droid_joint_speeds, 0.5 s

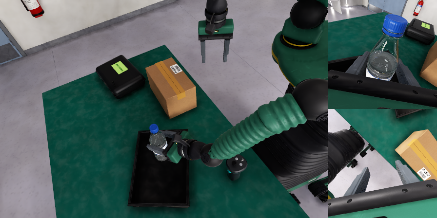R joints -26 6 -34 116 4 59 108, 406 -236 1146, 0 0 -100, 89 -47 0, 65. L joints -9 75 7 67 109 37 37, 715 -120 951, 52 -74 -42, -82 -57 0, 64. Torso joints 732. Camera 746 350 1696, -12 -62 -77, -93 35 -14

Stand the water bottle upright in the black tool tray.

[0.00, 0.00, 0.00, 0.00, 0.00, 0.00, 0.00, 0.41, 0.00, 0.00, 0.00, -0.01, -0.01, -0.01, 0.02, 0.05, 0.000]
